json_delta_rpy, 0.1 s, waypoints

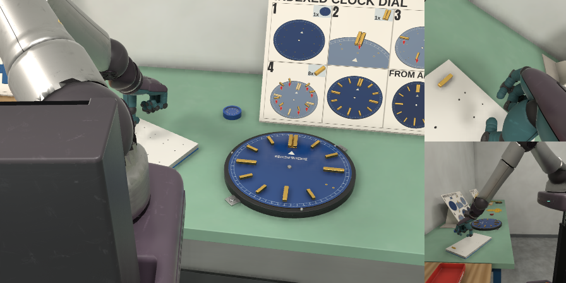R 627 25 46, -1 0 -100, 90 -45 -1, 19, tips 17 23 107, 17 71 108, 7 44 74, -10 40 66, -21 39 60. Base. Camera -539 -171 812, 82 3 -58, 2 -100 -2

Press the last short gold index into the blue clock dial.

{"arm": {"position": {"x": 38.0, "y": 52.7, "z": 2.6}, "rotation": {"roll": -0.2, "pitch": -0.8, "yaw": -7.1}, "grip": 0.21, "thumb": {"thumb_x": -0.3, "thumb_y": -0.8, "thumb_z": 0.0}, "index": {"index_x": -0.1, "index_y": -0.1, "index_z": 0.0}, "middle": {"middle_x": 0.0, "middle_y": 0.0, "middle_z": 0.1}, "ring": {"ring_x": -0.1, "ring_y": 0.3, "ring_z": -0.4}, "little": {"little_x": 0.5, "little_y": -0.1, "little_z": -0.8}}, "base": {"forward": 0.0, "left": 0.2, "turn_left": 0.0}}
